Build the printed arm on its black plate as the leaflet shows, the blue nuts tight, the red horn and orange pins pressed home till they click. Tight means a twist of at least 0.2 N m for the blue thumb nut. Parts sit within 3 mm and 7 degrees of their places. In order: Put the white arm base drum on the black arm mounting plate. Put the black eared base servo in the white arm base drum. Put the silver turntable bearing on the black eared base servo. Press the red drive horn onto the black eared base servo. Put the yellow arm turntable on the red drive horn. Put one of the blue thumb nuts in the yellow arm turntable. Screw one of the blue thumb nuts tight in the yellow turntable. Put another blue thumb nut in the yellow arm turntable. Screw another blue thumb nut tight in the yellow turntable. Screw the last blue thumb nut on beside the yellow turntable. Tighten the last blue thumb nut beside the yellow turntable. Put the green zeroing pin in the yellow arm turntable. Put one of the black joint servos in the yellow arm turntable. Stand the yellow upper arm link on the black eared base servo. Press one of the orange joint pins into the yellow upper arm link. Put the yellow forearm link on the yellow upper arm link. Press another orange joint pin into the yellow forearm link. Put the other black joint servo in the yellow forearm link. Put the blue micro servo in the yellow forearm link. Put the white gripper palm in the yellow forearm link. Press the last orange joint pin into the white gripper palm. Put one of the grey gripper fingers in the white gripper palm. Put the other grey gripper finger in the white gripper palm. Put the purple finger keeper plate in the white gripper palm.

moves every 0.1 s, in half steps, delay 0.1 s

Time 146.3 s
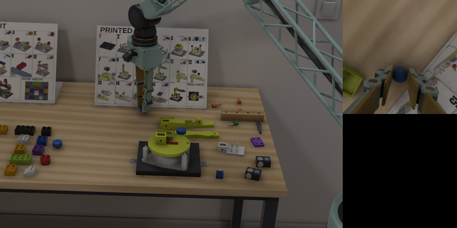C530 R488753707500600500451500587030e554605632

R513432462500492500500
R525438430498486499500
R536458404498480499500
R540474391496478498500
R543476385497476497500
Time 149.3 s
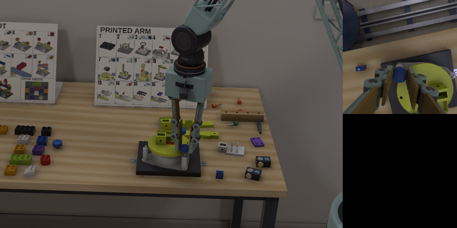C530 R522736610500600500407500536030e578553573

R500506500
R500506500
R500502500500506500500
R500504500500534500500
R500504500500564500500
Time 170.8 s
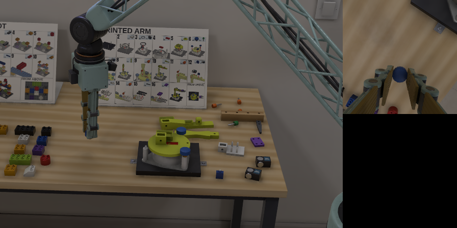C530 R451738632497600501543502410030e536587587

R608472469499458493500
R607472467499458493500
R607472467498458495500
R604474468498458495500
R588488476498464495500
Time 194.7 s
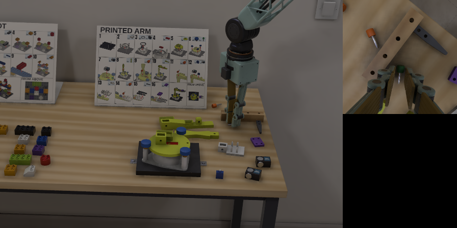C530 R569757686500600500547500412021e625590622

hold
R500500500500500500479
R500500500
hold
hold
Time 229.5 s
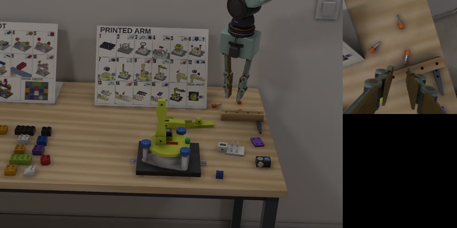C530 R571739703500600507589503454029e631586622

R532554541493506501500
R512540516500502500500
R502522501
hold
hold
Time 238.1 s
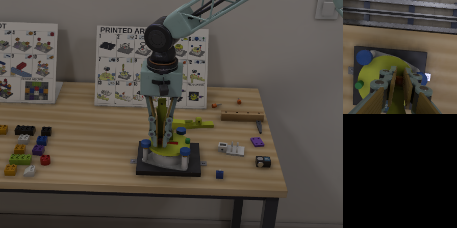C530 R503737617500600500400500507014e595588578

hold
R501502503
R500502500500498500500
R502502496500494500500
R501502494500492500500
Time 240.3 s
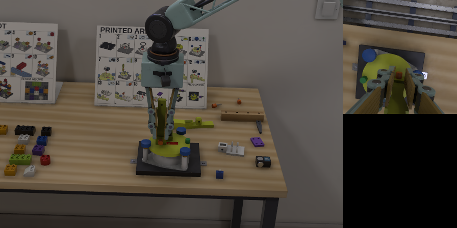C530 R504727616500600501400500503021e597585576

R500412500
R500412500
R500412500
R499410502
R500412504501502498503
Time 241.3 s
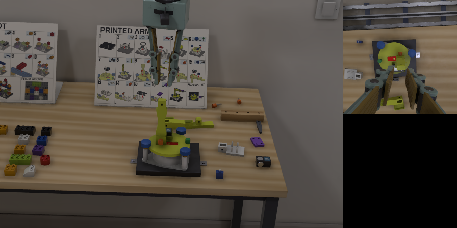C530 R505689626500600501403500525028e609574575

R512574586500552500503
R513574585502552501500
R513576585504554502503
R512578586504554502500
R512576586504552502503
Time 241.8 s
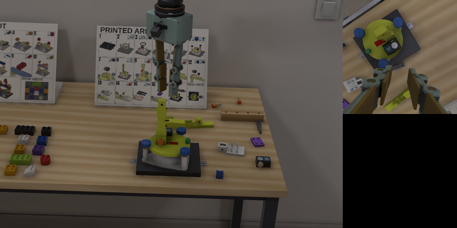C530 R509709650501600499428501569034e604585591

R512576586502552501500
R513576585504552502500
R513578583504552502500
R511578577504548502503
R508582561504538502500
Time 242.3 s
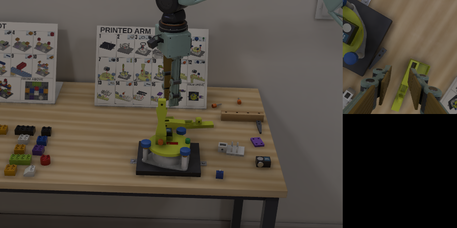C530 R512729672501600499470502595040e600600607

R505584542504526502500
R502568521504512502500
R501548507504504502500
R500522500
hold
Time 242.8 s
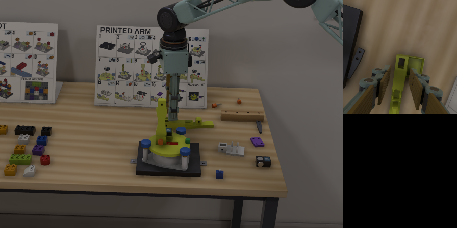C530 R513747680501600499486501599040e597612615

hold
hold
R500512500
R500524500
R500530500
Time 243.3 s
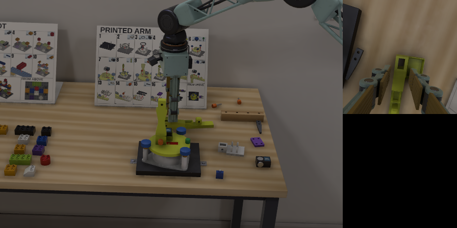C530 R513749680501600500486500599040e597612615

R500524500
R499514502
hold
hold
R501498498499500502472
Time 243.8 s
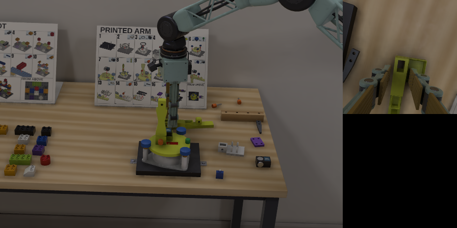C530 R513753680501600500486500599040e595614616

hold
hold
hold
hold
hold
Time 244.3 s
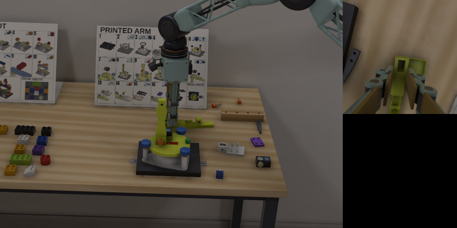C530 R513753680500600500486500599026e596614616

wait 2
R499482502
R500462500
R501434498
R500416496501500498500
R498402484501502498500
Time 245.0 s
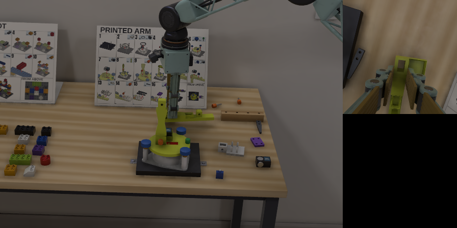C530 R513743680499600500486500599026e598610614

R497402468
R496404446499504497500
R495408423499506497500
R493414403499508497500
R492420391496510498500
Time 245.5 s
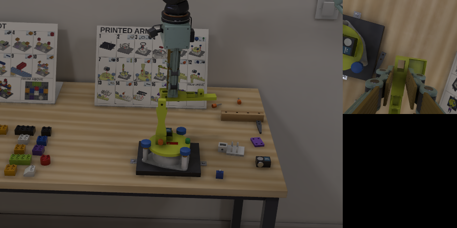C530 R512717666499600501490499599026e604594603

R492424387496510498500
R493424387497510497500
R493424387497510497500
R492430396495508498500
R493452413495506498500
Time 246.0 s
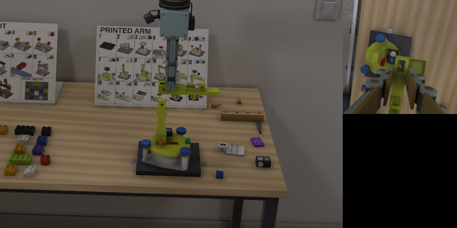C530 R510695636499600502499498600026e610577583

R495478437496506498500
R496510465496504498500
R499528488
R498526499
hold
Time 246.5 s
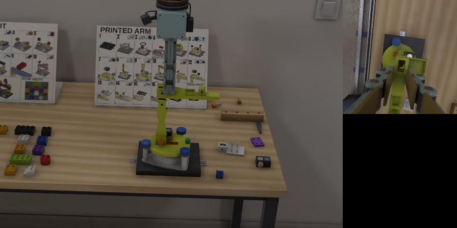C530 R509694624500600500503500600026e611573575

hold
hold
hold
R502500501
R502502501
R500506500
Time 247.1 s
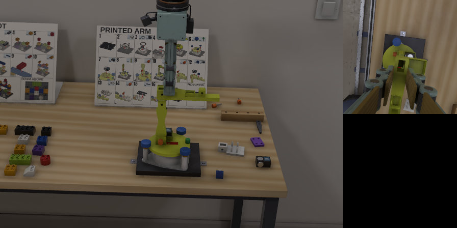C530 R509695624500600500503500600026e610573576

R500510500
R500510500
R500512500
R500518500
R500524500
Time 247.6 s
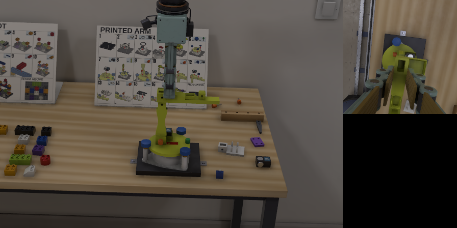C530 R509698624500600500503500600026e610574576

R500524500
R500522500
R500518500499500502500
R500510500
hold
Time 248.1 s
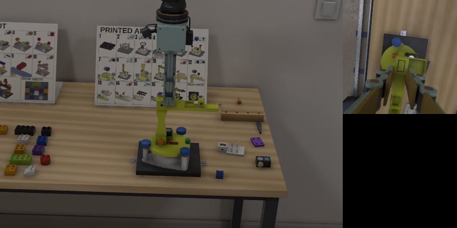C530 R509704624500600500503500600026e608575577

hold
R500500500501500498510
R500500500500500500509
R500500500500500500500
hold
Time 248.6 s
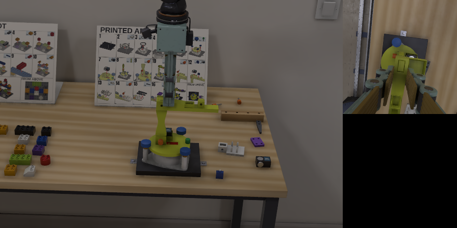C530 R509704624499600500503500600030e608575577

hold
hold
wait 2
R500484500
R502464501
R509444510500496500500
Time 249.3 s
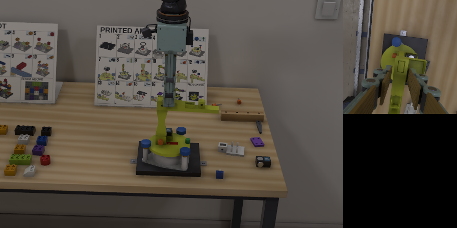C530 R509703624500600500503500600035e609575577

R516442527500488500500
R535476553498476499500
R550518575498466499500
R558544590500462500500
R562548591500460500500
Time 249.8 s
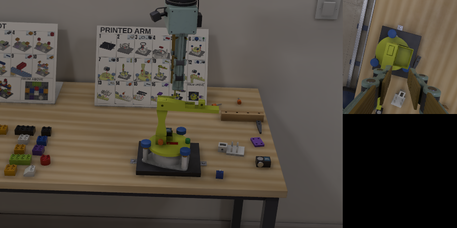C530 R516695635499600499486501599035e615572581

R563550594503460499500
R562552596503460499497
R564550592503460499500
R563550594503460499500
R564550592503460499500
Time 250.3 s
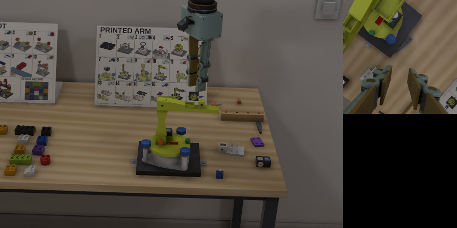C530 R534708660499600499449501586035e620575596

R563552594503460499500
R563550594504460500500
R563550594504460500500
R563550594504460500500
R561552593503460499500
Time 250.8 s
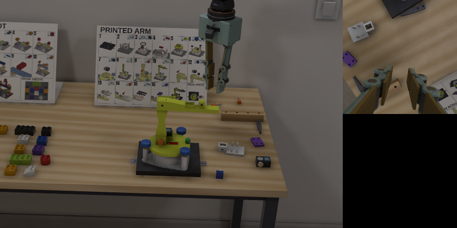C530 R552722686500600498420501560032e625582613

R562550591503460499500
R561550593504460500500
R563550594504460500500
R561552593504460500500
R556556584504464500500
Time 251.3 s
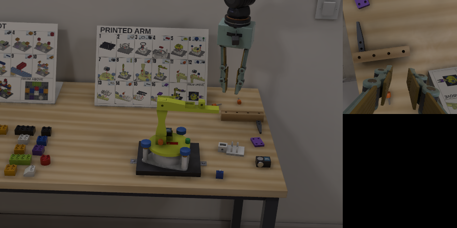C530 R569736711500600498403500525032e631593631

R550556570504468500500
R529550544504480500500
R510540517
R498522504
hold
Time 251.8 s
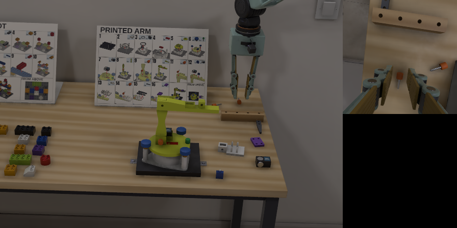C530 R580750727500600498400500501032e634604643

hold
hold
R496514498
R496524498500502500500
R498530499
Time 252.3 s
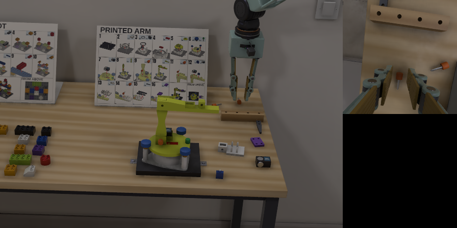C530 R579752727500600500400500502032e634604643

R501524498
R501516498
R500506500
hold
R500500500500500500468
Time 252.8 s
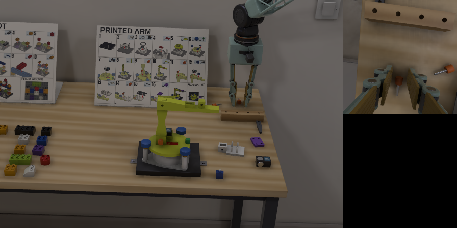C530 R579757726500600500400500503032e633607644

R500500500
hold
hold
hold
hold
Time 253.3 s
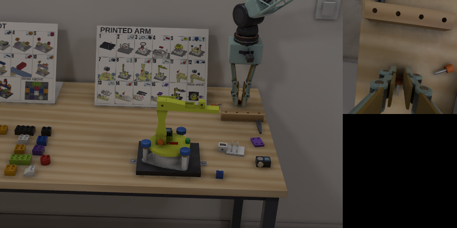C530 R579757726500600500400500503014e633607644

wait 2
R500484500
R497466497
R484446473
R468436449
R453434424
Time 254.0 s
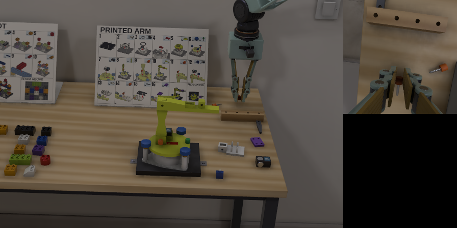C530 R578751724499600500400499503014e633603641

R443440407
R438444400
R438442400
R438442400496500500500
R438442400
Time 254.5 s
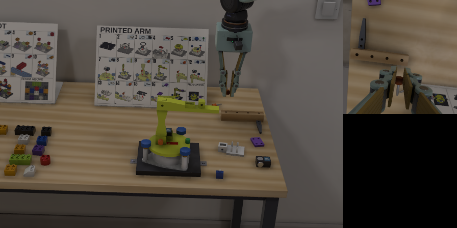C530 R562734700500600502400500503014e628588622

R438442400
R438442400
R438444400
R439444401
R438442400495500502500
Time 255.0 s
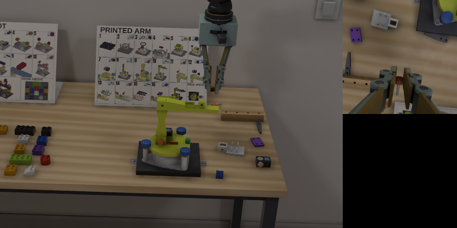C530 R545718673500600502400500503014e623577603

R438442400
R438444400497500501500
R438444400
R437442402
R437442402
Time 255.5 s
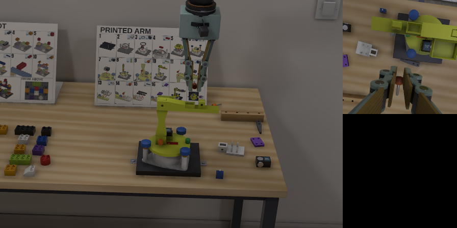C530 R528702645499600502400499503014e620570585

R438446400
R438448400
R440460405497500503500
R443480411
R458520433
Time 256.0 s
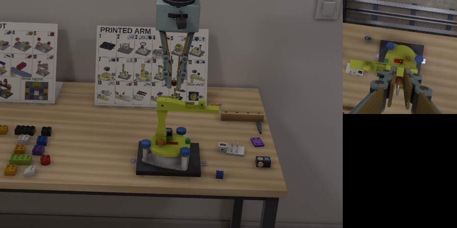C530 R511687618499600502400499503014e615568571

R473556457
R486574483
R495572496
R500558500
R502542501
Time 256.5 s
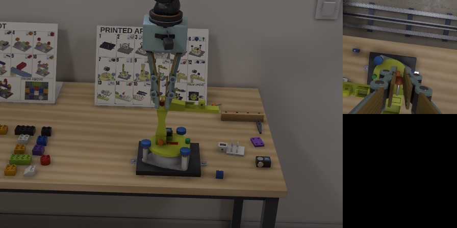C530 R504700608499600500400499503014e608573568

R502520501
hold
R500498500
hold
hold
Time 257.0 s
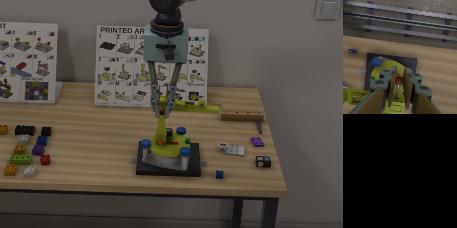C530 R504706608498600500400498503014e607574569

R499500502
R499500506
R499500506
R499500506
R501500507
R500500509
